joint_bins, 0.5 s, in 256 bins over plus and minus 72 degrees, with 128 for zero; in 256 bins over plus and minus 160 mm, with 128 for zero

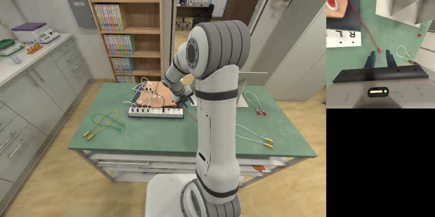R joints -14 25 114 -41 55 30, 531 -8 140, 5 -55 -83, 19 -81 55, 30. Torso joints 541. Base. Head 0 48. Camera 3 150 690, 67 0 -74, 0 -100 0

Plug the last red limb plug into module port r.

136 135 120 139 146 89 71 128 128 128 128 128 128
